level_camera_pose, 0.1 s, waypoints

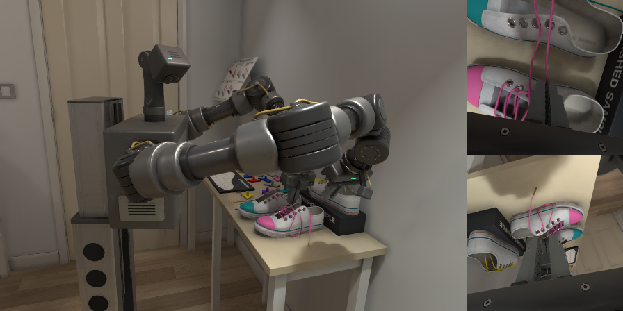R 274 293 763, -19 81 56, -95 0 -33, 12. L 222 408 986, -9 96 27, 94 -1 34, 3. Base. Camera 507, 1 25 97, 100 -4 0
R569573441481581556405500467012 L556602496491596527594499534003 B500500500

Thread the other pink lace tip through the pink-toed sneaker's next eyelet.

R568573441481581556405500468013 L555603497500599513594496533006
